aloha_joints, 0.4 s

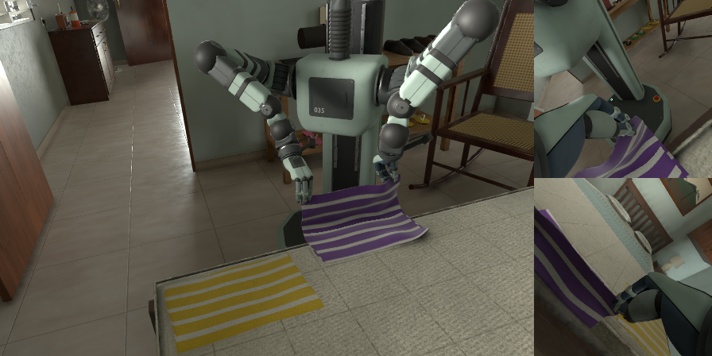R joints 118 19 54 128 25 33 -40, 415 34 111, 12 14 -98, 69 69 19, 0, tips 13 37 103, 18 42 106, 3 41 107, -11 39 102. L joints 145 32 17 140 28 -42 -135, 220 223 111, -13 28 -95, 72 68 10, 0, tips 13 -33 106, 18 -44 106, 3 -42 106, -11 -39 102. Torso joints 441. Camera 1214 375 636, -77 -44 -47, -47 88 -7
[2.538, 0.551, 0.299, 2.443, 0.482, -0.725, -2.359, 0.00, 0.013, -0.033, 0.106, 0.018, -0.044, 0.106, 0.003, -0.042, 0.106, -0.011, -0.039, 0.102, 2.066, 0.332, 0.937, 2.237, 0.430, 0.577, -0.693, 0.00, 0.013, 0.037, 0.103, 0.018, 0.042, 0.106, 0.003, 0.041, 0.107, -0.011, 0.039, 0.102, 0.441]

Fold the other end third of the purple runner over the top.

[2.594, 0.582, 0.185, 2.410, 0.537, -0.618, -2.543, 0.00, 0.019, -0.080, 0.077, 0.015, -0.017, 0.091, 0.005, -0.027, 0.097, -0.010, -0.038, 0.102, 1.959, 0.228, 0.964, 2.028, 0.374, 0.555, -0.763, 0.00, 0.019, 0.071, 0.080, 0.015, 0.017, 0.091, 0.005, 0.026, 0.097, -0.011, 0.039, 0.102, 0.442]
